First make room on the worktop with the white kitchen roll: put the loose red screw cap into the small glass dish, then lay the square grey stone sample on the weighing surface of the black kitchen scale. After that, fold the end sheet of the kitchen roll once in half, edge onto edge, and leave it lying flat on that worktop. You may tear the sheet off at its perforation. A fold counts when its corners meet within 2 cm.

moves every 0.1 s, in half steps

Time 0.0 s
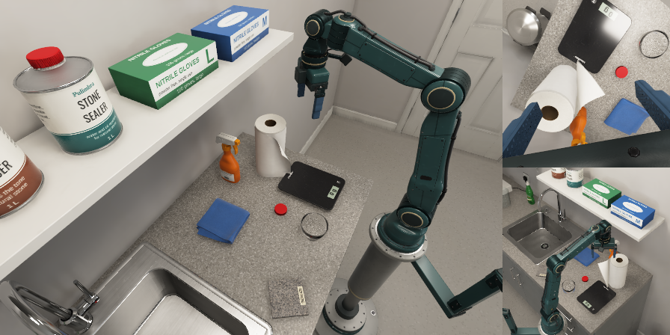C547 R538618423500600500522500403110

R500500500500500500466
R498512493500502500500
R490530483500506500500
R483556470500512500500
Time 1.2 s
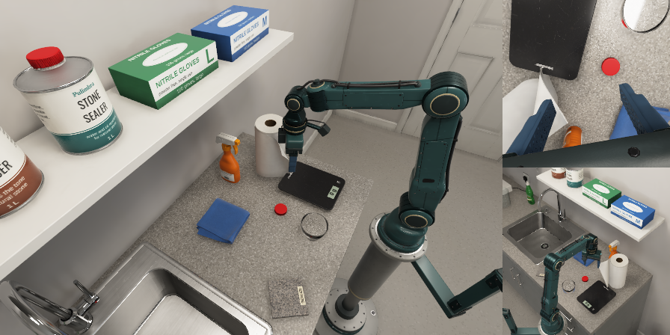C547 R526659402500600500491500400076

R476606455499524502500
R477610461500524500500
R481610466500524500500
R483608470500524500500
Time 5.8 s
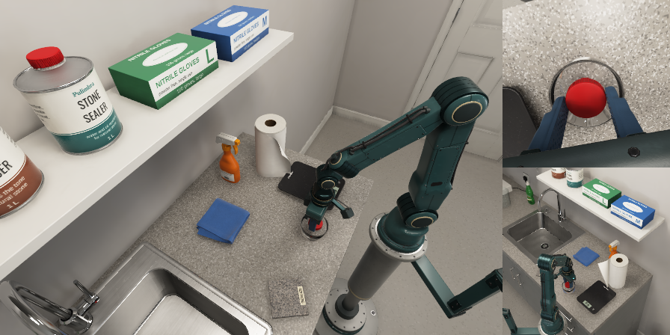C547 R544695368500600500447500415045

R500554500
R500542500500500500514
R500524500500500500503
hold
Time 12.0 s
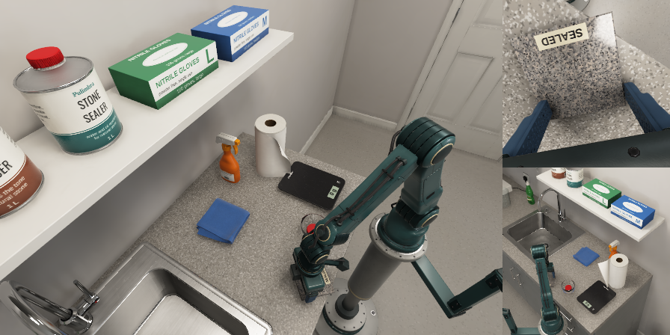C547 R530704324499600503519503402086

hold
hold
hold
hold
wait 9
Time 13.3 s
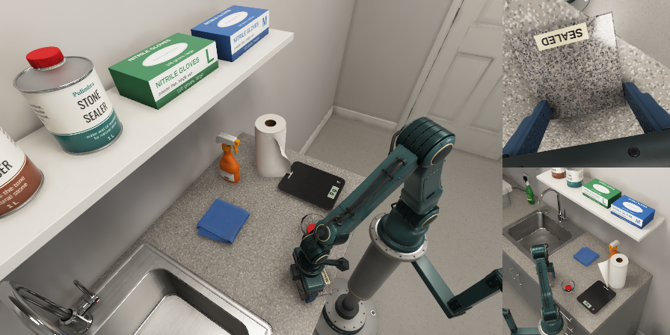C547 R530704324499600503519503402086

hold
hold
hold
hold
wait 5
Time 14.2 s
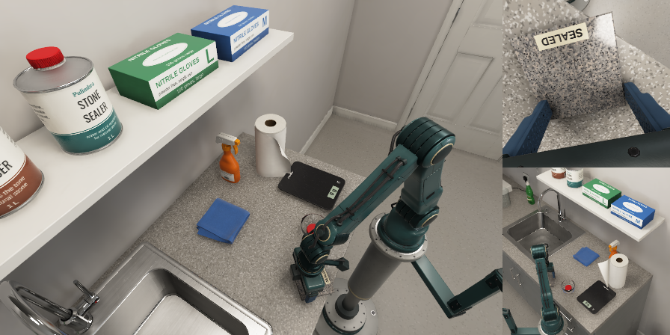C547 R530704324499600503519503402086

hold
hold
hold
hold
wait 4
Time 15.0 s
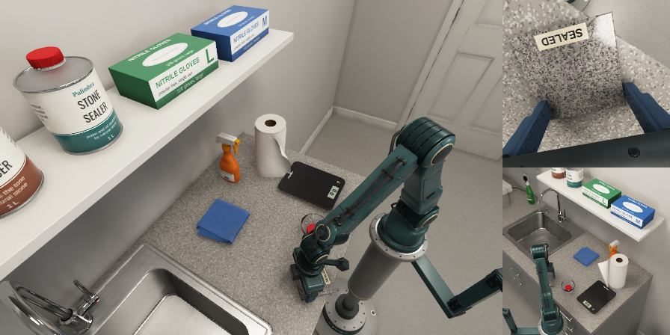C547 R530704324499600503519503402086

hold
hold
hold
hold
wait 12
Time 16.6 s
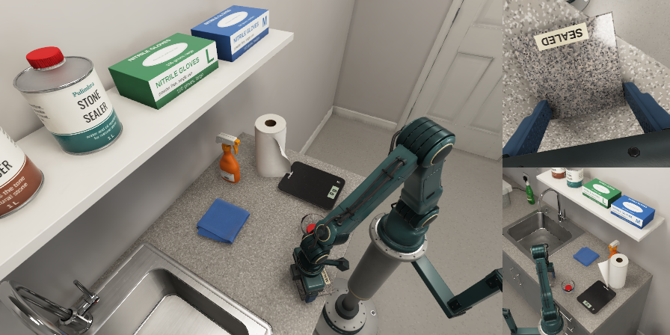C547 R530704324499600503519503402086

hold
hold
hold
hold
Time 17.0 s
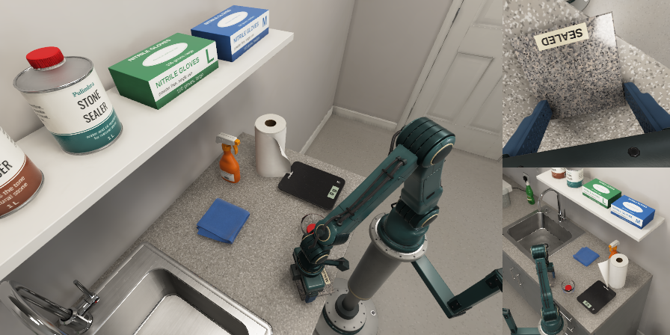C547 R530704324499600503519503402086

hold
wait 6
R503498500494500498514
R504482501494500498524
R517474507
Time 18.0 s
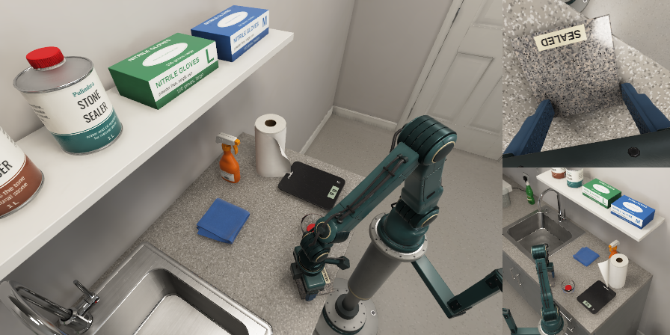C547 R530702324499600501519501402080

R528474513
R535484516498498499500
R533492517
R522496511
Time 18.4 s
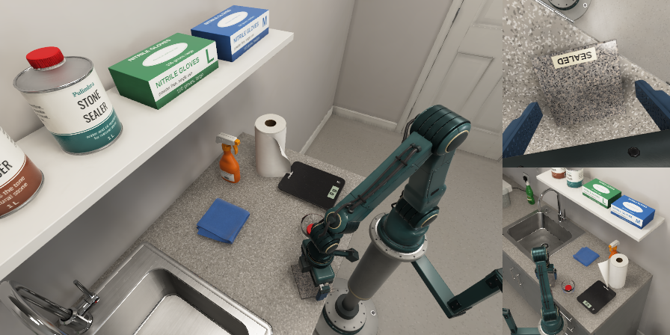C547 R537699327500600500520500402110

hold
hold
hold
R499514502
